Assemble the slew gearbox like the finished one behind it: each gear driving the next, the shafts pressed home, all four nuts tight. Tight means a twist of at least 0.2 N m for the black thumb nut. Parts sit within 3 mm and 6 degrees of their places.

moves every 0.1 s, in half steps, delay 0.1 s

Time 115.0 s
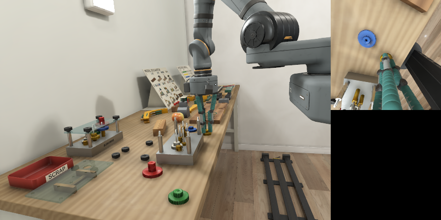C511 R530559450500600500572500570015e540430434

R501428498500488500500
R497410494498478499500
R485412474498476499500
R473428449498474499500
R460454426498474499500
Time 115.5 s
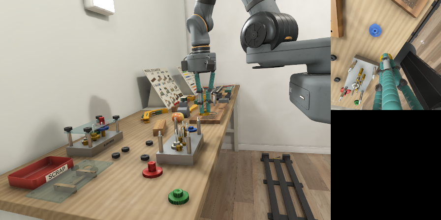C511 R528538446500600501560500580015e548419419

R452476413498474499500
R449486409498474499500
R449486409498474499500
R450486407499474502500
R451490410499474502500
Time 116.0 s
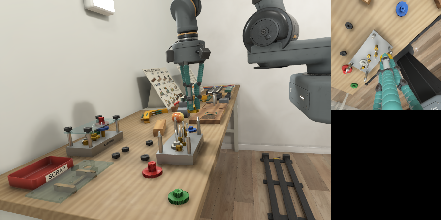C511 R515532422501600501538499592016e548415399

R457506420497474501500
R464522435497474501500
R477532463499474502500
R491530486499476502500
R499518497499486502500
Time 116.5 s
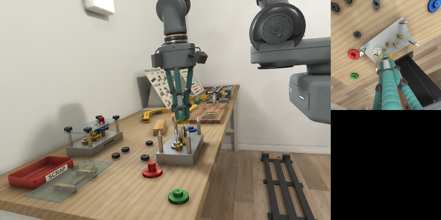C511 R506536405500600501514499599016e541417390

hold
R500500500500500500500
hold
hold
hold
R500502500
